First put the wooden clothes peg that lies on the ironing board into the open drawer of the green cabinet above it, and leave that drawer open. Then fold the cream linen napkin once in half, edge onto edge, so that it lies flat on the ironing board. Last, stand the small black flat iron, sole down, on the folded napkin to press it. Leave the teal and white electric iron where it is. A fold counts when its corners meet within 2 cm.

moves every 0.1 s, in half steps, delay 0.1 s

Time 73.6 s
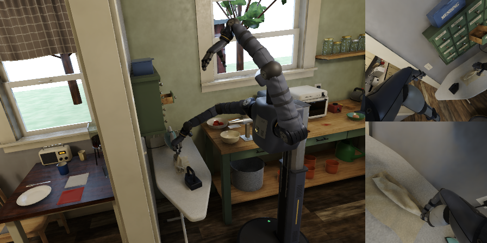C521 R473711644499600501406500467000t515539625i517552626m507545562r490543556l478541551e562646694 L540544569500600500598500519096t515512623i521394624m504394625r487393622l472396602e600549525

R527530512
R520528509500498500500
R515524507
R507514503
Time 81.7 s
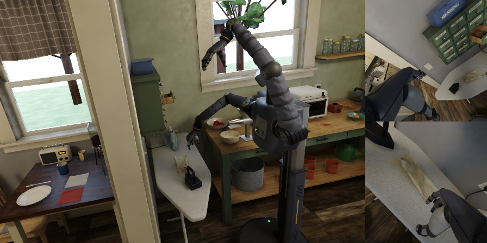C521 R503708658512599506409514461040t515509624i515584625m507543574r490540566l479539560e583631705 L541544568500600500598500519096t515512623i521394624m504394625r487393622l472396602e600549525

hold
hold
R493500481500502500500
R483500459500506500500
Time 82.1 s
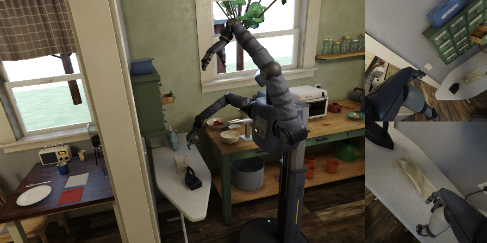C521 R503708658513599506409514461040t515509624i515584625m507543574r490540566l479539560e583631705 L540544569500600500598500519096t515512623i521394624m504394625r487393622l472396602e600549525

R471502434500510500500
R461506417500514500500
R457506406500516500500
R456504403500516500500e424550450
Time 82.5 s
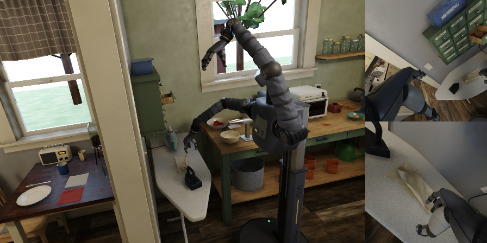C521 R496709643514599505406514469040t515509624i515584625m507543574r490540566l479539560e574639701 L540544569500600500598500520096t515512623i521394624m504394625r487393622l472396602e600549525

R456504403500516500500
R456506403502516501500
R460510409501516503500
R466516421499512502500
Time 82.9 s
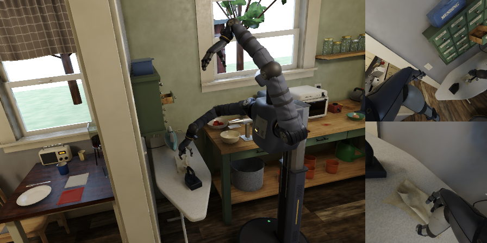C521 R486710622514599503403514480040t515509624i515584625m507543574r490540566l479539560e557650689 L540544569500600500598500519096t515512623i521394624m504394625r487393622l472396602e600549525

R478530451500508500500
R493540481
R505540498
R513532501499502502500
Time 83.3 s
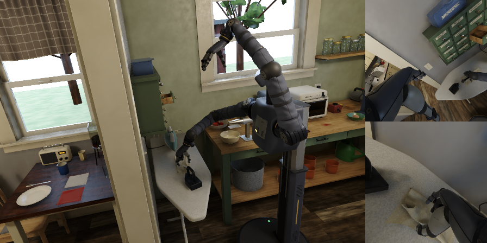C521 R482717613514599502402515485040t515509624i515584625m507543574r490540566l479539560e550656679 L540544568500600500598500519096t515512623i521394624m504394625r487393622l472396602e600549525

R522520499
R530506496500504500500
R535500496500506500500
R537500497500506500500e509494513
